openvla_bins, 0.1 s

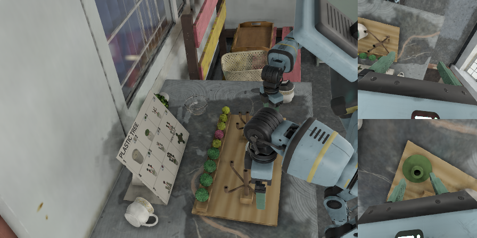R 420 -31 1628, 14 76 63, 40 54 -74, 62. L 221 176 931, 14 76 64, -27 65 -71, 110. Base. Camera 1164, -14 -76 -63

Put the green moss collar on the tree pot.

128 130 130 128 128 128 143 128 128 128 128 128 128 255 128 128 128
